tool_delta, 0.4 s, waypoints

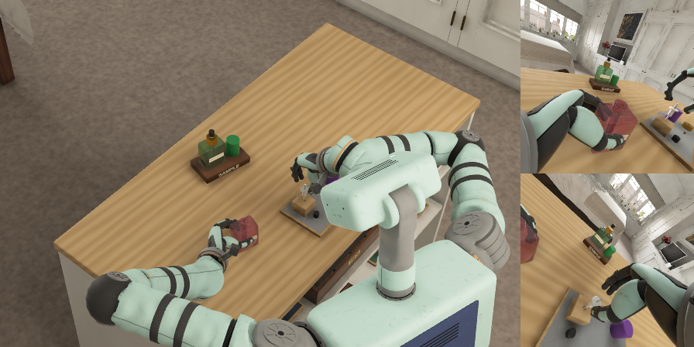R 155 1446 1285, -3 100 4, -60 -5 80, 32, tips 13 17 104, 18 62 105, 3 61 105. L 18 1500 1181, 76 40 51, 56 0 -83, 35, tips 12 -15 104, 17 -62 105, 3 -63 105. Base. Camera 1544, 3 74 67, 100 -4 0

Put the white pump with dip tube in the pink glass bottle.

R501498514500500500501t500500500i500500500m500500500 L496500502500500500485t503477494i500515497m500509497 B500500500
